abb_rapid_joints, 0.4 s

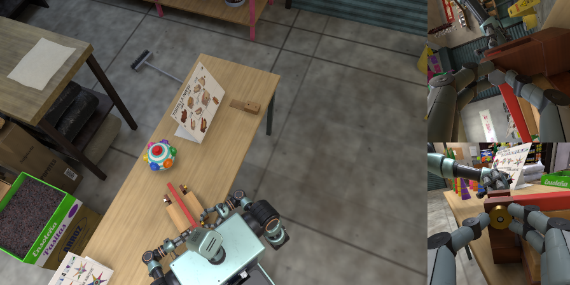R joints -15 7 87 98 -88 -16, 316 -51 105, 5 100 0, 100 -5 -4, 21, tips 0 -19 145, 12 19 146, -12 19 146. L joints -10 7 82 96 -93 -131, 323 49 102, -5 -100 0, 38 -1 -92, 14, tips 0 16 145, 12 -14 146, -12 -16 146. Torso joints 800. Base. Camera -167 3 1845, 43 -19 -88, -59 -80 -11
T_ROB_R: MoveAbsJ [-15.5,7.3,86.9,97.9,-87.6,-16.4], vmax, fine, tool0;
T_ROB_R: g_MoveTo 21.3;
T_ROB_R: Set_thumb [0.0,-19.3,144.7];
T_ROB_R: Set_index [11.5,19.0,145.8];
T_ROB_R: Set_middle [-11.5,19.3,146.2];
T_ROB_L: MoveAbsJ [-10.2,6.6,81.9,95.5,-93.4,-131.0], vmax, fine, tool0;
T_ROB_L: g_MoveTo 13.6;
T_ROB_L: Set_thumb [0.0,15.9,144.7];
T_ROB_L: Set_index [11.5,-13.7,145.7];
T_ROB_L: Set_middle [-11.5,-16.0,145.7];
Set_torso [799.8];
Set_base [0.0,0.0,0.0];

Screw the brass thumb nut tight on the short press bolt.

T_ROB_R: MoveAbsJ [-15.4,7.2,86.3,98.1,-87.7,-59.4], vmax, fine, tool0;
T_ROB_R: g_MoveTo 28.5;
T_ROB_R: Set_thumb [0.0,-22.3,144.7];
T_ROB_R: Set_index [11.5,22.0,145.8];
T_ROB_R: Set_middle [-11.5,23.3,146.2];
T_ROB_L: MoveAbsJ [-10.6,6.7,82.3,95.8,-93.0,-120.3], vmax, fine, tool0;
T_ROB_L: g_MoveTo 0.3;
T_ROB_L: Set_thumb [0.0,-9.0,131.8];
T_ROB_L: Set_index [11.5,1.2,139.7];
T_ROB_L: Set_middle [-11.5,5.7,135.7];
Set_base [0.0,-0.2,0.0];
